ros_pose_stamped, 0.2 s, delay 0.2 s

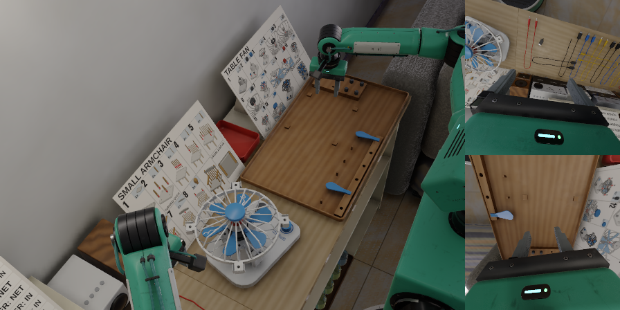R 539 -551 186, 0 0 -100, 99 16 0, 50. L 537 333 428, 0 0 -100, 0 100 0, 110. Base. Camera 140 598 1322, 37 -53 -76, -87 -47 -10
right_pose: {position: {x: 0.5394, y: -0.5507, z: 0.1862}, orientation: {x: 0.648, y: 0.762, z: 0.000, w: 0.002}}
right_gripper: {position: 0.0503}
left_pose: {position: {x: 0.5366, y: 0.3334, z: 0.4285}, orientation: {x: 0.000, y: -1.000, z: 0.000, w: 0.001}}
left_gripper: {position: 0.1100}
base: {forward: 0.0000, left: 0.0000, turn_left: 0.000}

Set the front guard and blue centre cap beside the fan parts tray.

right_pose: {position: {x: 0.5441, y: -0.4579, z: 0.2139}, orientation: {x: 0.623, y: 0.782, z: 0.003, w: 0.001}}
right_gripper: {position: 0.0548}
left_pose: {position: {x: 0.5367, y: 0.3334, z: 0.4287}, orientation: {x: 0.000, y: -1.000, z: 0.001, w: 0.001}}
base: {forward: 0.0000, left: 0.0001, turn_left: 0.000}
